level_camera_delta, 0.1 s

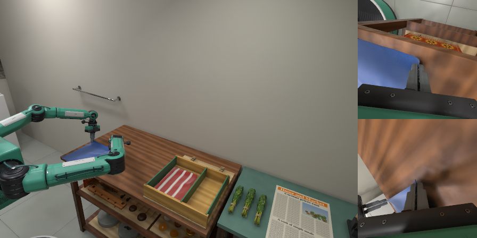R -451 887 1330, -32 76 56, 38 65 -66, 2. L -658 884 1458, -1 96 -29, 49 26 83, 2. Base. Camera 912, 2 41 91, 100 -5 0

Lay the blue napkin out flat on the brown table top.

R501500500500500500499 L500500501500500500499 B500500500
